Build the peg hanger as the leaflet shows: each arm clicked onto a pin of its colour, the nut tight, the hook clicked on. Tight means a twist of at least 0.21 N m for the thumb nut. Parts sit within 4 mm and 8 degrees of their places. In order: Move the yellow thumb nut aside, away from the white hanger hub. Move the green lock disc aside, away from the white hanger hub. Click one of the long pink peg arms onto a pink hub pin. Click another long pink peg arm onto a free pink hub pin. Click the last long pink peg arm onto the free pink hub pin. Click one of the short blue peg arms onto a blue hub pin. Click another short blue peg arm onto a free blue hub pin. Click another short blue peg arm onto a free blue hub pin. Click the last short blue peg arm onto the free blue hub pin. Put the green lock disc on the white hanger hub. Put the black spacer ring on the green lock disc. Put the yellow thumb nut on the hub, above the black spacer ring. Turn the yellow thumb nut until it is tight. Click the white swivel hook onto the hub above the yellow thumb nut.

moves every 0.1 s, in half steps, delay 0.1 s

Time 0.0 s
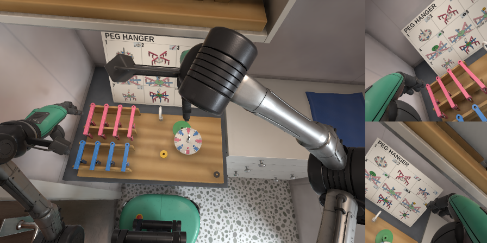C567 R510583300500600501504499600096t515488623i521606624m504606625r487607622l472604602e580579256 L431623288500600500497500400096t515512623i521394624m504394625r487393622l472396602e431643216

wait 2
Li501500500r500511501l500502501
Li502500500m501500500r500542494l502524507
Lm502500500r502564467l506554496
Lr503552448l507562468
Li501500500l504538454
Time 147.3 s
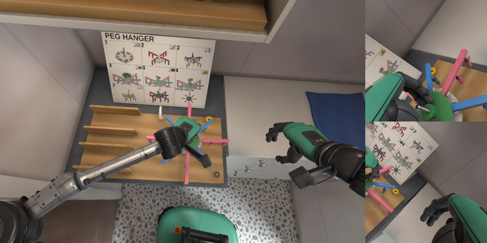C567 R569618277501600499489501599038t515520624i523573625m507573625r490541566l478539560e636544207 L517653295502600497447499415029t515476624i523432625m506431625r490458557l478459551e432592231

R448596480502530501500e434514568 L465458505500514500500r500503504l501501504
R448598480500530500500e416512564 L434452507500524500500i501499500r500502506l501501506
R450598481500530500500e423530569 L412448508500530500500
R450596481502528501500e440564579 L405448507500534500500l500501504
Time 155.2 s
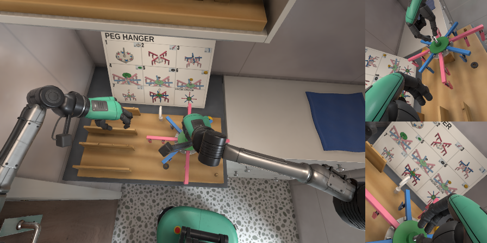C567 R516644297500600500483500598009t515535624i524559625m507559625r490540565l479539559e601592243 L457639300501600500405500469035t515478624i524428625m506428625r490460566l479461559e423594214

hold
hold
R501494498 L500494500
R501480498e498468495 L501480498e500488500
R500464500e495444491 L501462498e503478499
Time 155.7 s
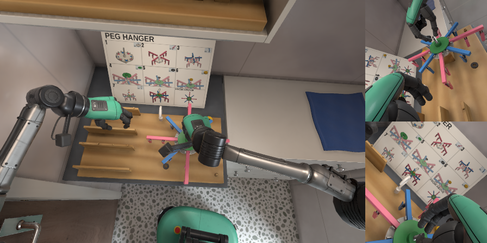C567 R516642296500600500483500598010t515534624i524559625m507559625r490540566l479539559e601590242 L457637300501600500405500469035t515478624i524428625m506428625r490460566l479461559e423594214

R500454500e494442489 L501454498e503472499
R500464496e497456492 L501464498e504476502
R501472498e497464492 L502474501e502478501
R502478501e496470494 L502478501e503480499
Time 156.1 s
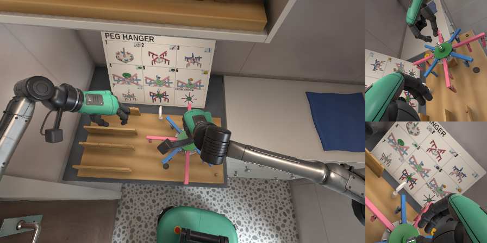C567 R516634296500600500483500598010t515534624i524559625m507559625r490540566l479539559e600579241 L457629300501600500405500469035t515478624i524428625m506428625r490460566l479461559e423588214

R501478503e499470497 L500478500e503482499
R500480500e499474497 L500480500e503484499
R500482500e499476497 L500482500e502486501
R500484500e498478499 L500484500e503486499
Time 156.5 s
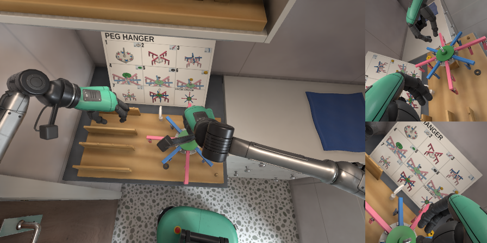C567 R516630296500600500483500598010t515534624i524559625m507559625r490540566l479539559e600573240 L457624300500600500405500469035t515478624i524428625m506428625r490460566l479461559e423585214

R500478500e499474497 L500478500e503486499
R500476500e499468497 L500476500e504486502
R500482500e497468497 L502482501e504486502
Re496476498 Le502490501
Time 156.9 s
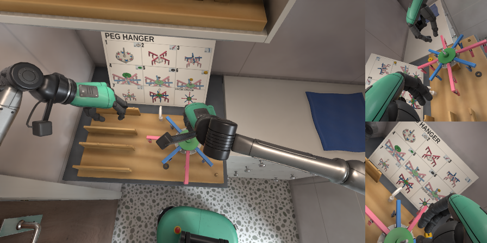C567 R516625297500600500483500598010t515534624i524559625m507559625r490540566l479539559e599567239 L457620300500600500405500469035t515478624i524428625m506428625r490460566l479461559e424582215

hold
hold
L500500500
R502496501
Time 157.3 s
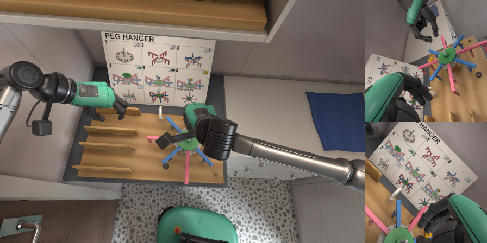C567 R516626297500600500483500598010t515534624i524559625m507559625r490540566l479539559e599566239 L457620300500600500405500469035t515478624i524428625m506428625r490460566l479461559e424581215

Lt502499500i500498500
Lt521490500i500488501m500492502r500500502
Lt544470490i502458494m500474503r499497524l500502508
Lt550450474i503441481m499441493r495464552l495488534
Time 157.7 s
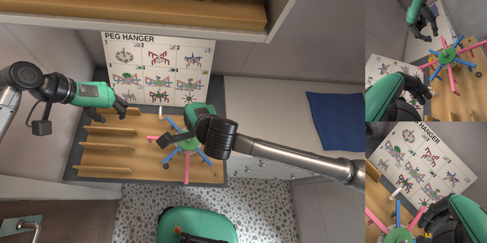C567 R516625296500600500483500598010t515534624i524559625m507559625r490540566l479539559e599566239 L457620300500600500405500469038t536469624i525413626m506419628r490461571l479461561e424581215

Lt531439459i502450477m498430477r492412540l485450543
Lt503445458i501468477m498453480r493404511l481423521
Lt487465472m499481487r497434485l484432495
Lt493488490i500496497m500493493r500477486l493469489
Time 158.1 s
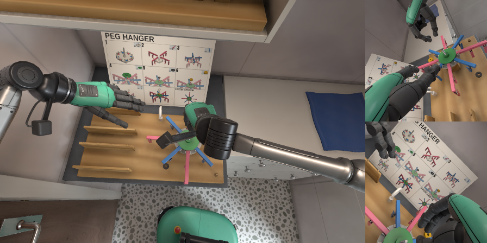C567 R516625297500600500483500598010t515534624i524559625m507559625r490540566l479539559e599566239 L457620300500600500405500469031t565402577i527359600m504353609r482365608l461392597e424581215

Lt495500503i500506506m500510507l499492495
Lt494509512i501513512m500562518r502533516l501509506
Lt484515517i502522517m501603491r506585505l510551510
Lt476517514i502519513m501591449r507598463l518577483
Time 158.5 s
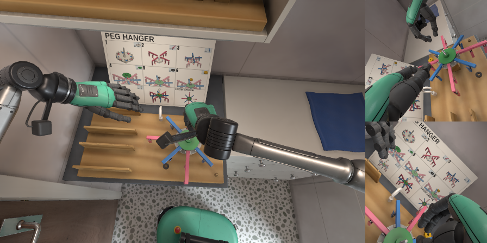C567 R516625297500600500483500598010t515534624i524559625m507559625r490540566l479539559e599566239 L457620300500600500405500469000t554407587i528371611m504414625r485398620l462400601e424581215

Lt478513507i502514508r505564438l516564456
Lt486506502i500511505r502519450l511527454
Lt495503499l504502475
Lt500503502m500499494
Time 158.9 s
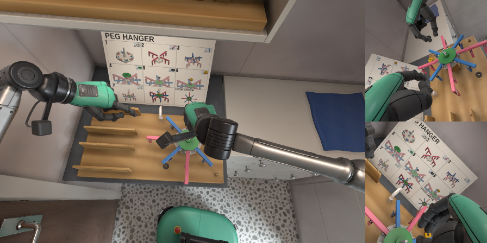C567 R516625297500600500483500598010t515534624i524559625m507559625r490540566l479539559e599566239 L457620300500600500405500469000t532419594i529388621m505461569r490463560l478463557e424581215

L502502494500498500500t501503501l500500497
L506516481502488496500t500502501
L509534463501476494500
L515550444502466490500
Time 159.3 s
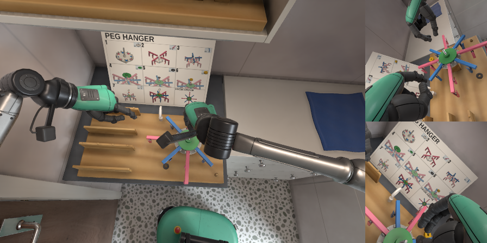C567 R516625297500600500483500598010t515534624i524559625m507559625r490540566l479539559e599566239 L458624297502600500408502461000t533422595i529390621m505460564r490463559l478463554e421578208

L520560432504458486500
L523562427504456486500
L522562429504454486500
L525564432502454486500
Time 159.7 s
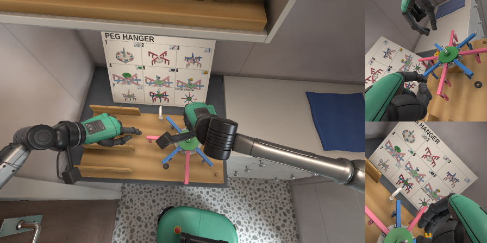C567 R516625296500600500483500598010t515534624i524559625m507559625r490540566l479539559e599566239 L463637283511599504426511434000t533422595i529390621m505460564r490463559l478463554e418566190

L526566435502456486500
L528566440504458486500
L527564446505460489500
L532564451502462490500
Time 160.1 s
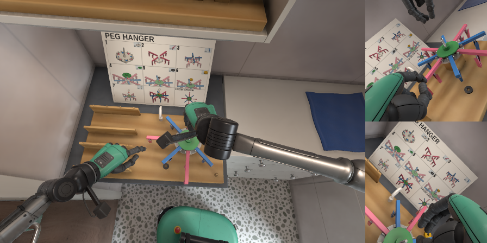C567 R516625296500600500483500598010t515534624i524559625m507559625r490540566l479539559e599566239 L469652270518598511452518414000t533422595i529390621m505460564r490463559l478463554e420559184

L533566453502464490500e501496538
L534568456503464488500e494522534
L531564459504464491500e493544532
L531558463503466493500
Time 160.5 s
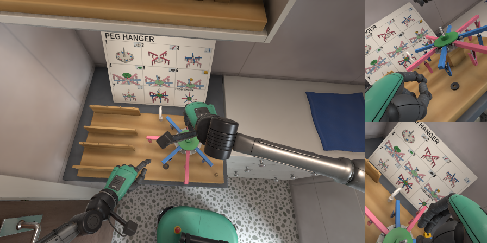C567 R516625297500600500483500598010t515534624i524559625m507559625r490540566l479539559e599566239 L476667261523596517479522405000t533422595i529390621m505460564r490463559l478463554e419562192

L534550471501474494500
L536542481502486496500
L535534489
L529524493
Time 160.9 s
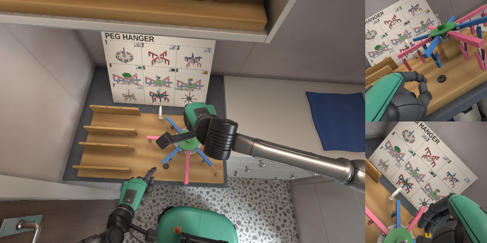C567 R516625296500600500483500598010t515534624i524559625m507559625r490540566l479539559e599566239 L484676256523595521492524403000t533422595i529390621m505460564r490463559l478463554e418574198

L521516496
L511506500
hold
hold
